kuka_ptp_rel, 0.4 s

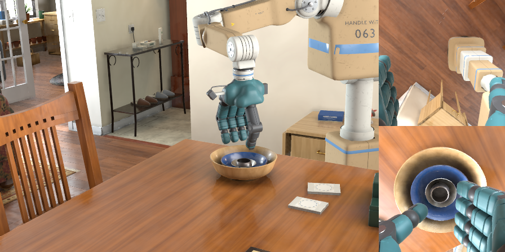R joints -4 79 99 -100 89 -3, 365 -576 120, -2 2 -100, -98 -17 1, 46, tips 0 -38 181, 43 34 184, 14 34 184, -14 34 184, -43 34 184. L joints 24 131 129 -43 85 -55, 283 336 434, 0 1 -100, 0 -100 -1, 156, tips 0 97 180, 43 -93 183, 14 -93 183, -14 -93 183, -43 -93 183. Torso joints 731. Camera 1868 -1067 641, -93 20 -29, 22 97 -4

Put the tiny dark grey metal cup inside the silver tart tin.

R: PTP_REL {A1 -0.40, A2 8.67, A3 1.03, A4 8.44, A5 -1.63, A6 1.05}
R: GRIP(86.5)
R: SET_thumb({thumb_x 0.0, thumb_y -22.8, thumb_z -0.4})
R: SET_index({index_x 0.0, index_y 22.2, index_z 0.1})
R: SET_middle({middle_x 0.0, middle_y 22.2, middle_z 0.1})
R: SET_ring({ring_x 0.0, ring_y 22.2, ring_z 0.1})
R: SET_little({little_x 0.0, little_y 22.2, little_z 0.1})
L: PTP_REL {A1 0.11, A2 -0.28, A3 0.00, A4 -0.16, A5 0.20, A6 0.15}
